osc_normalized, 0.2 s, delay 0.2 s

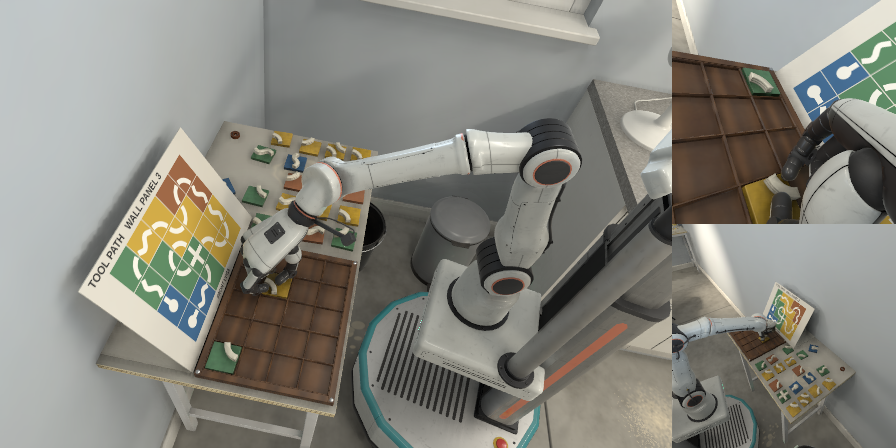R 552 261 21, 0 3 -100, 58 81 3, 7, tips 24 47 154, 25 86 156, 9 64 89, -14 60 79, -31 59 72. Base. Camera 312 756 930, 14 -62 -77, -93 -35 11

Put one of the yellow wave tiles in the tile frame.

[0.000, -0.173, 0.094, -0.020, -0.044, -0.020, 0.92, -0.001, -0.004, 0.006, 0.000, -0.001, 0.006, 0.000, -0.003, 0.033, 0.000, -0.013, 0.039, -0.001, -0.007, 0.027, 0.000, 0.000, 0.000]
